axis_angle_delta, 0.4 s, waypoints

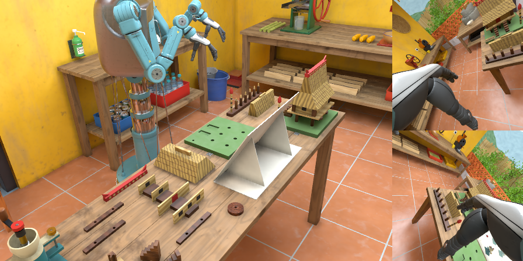R 387 -129 1051, 0 0 -100, 100 0 0, 96, tips 15 -12 123, 24 105 124, 6 106 125. L 447 204 1050, 0 0 -100, -100 0 0, 96, tips 15 12 123, 23 -106 124, 6 -106 125. Base. Camera 413 -1906 1641, -4 87 -50, 100 2 -5

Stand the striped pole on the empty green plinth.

right position: 0.1 -0.2 -0.1; rotation: 0.97 0.26 -0.03 0.2; index: -0.1 0.0 0.0
left position: 0.1 -0.3 0.0; rotation: 0.96 0.27 -0.05 0.2
base: 2.1 -6.6 -4.2
